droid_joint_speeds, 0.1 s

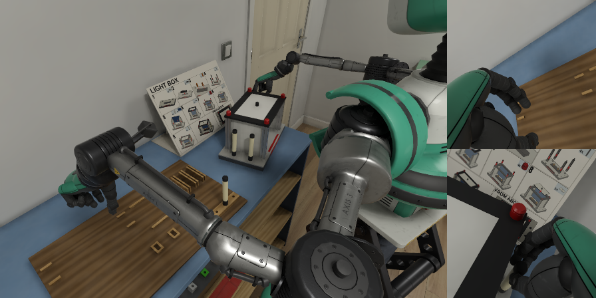R joints 78 21 -77 50 97 -52 -9, 650 -54 1020, -14 24 -96, 83 56 2, 8, tips 14 36 124, 23 57 125, 6 60 125, -10 43 56, -22 42 51. L joints 100 128 -85 104 84 -65 6, 239 671 1132, 1 0 -100, -86 -51 -1, 32, tips 15 -23 125, 24 -70 125, 7 -71 125, -10 -40 66, -21 -39 59. Torso joints 356. Base. Camera -204 629 1554, 69 -39 -60, -50 -87 -1

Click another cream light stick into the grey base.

[-0.02, -0.02, 0.00, -0.03, 0.00, 0.01, -0.02, 1.00, 0.008, -0.010, 0.011, 0.008, 0.014, 0.010, 0.000, 0.000, 0.000, 0.000, 0.000, 0.000, 0.000, 0.000, 0.000, 0.00, -0.01, 0.00, 0.00, 0.00, 0.00, 0.01, 0.66, 0.000, 0.000, 0.000, 0.000, 0.000, 0.000, 0.000, 0.000, 0.000, 0.000, 0.000, 0.000, 0.000, 0.000, 0.000, 0.000, 0.000, 0.000, 0.00]
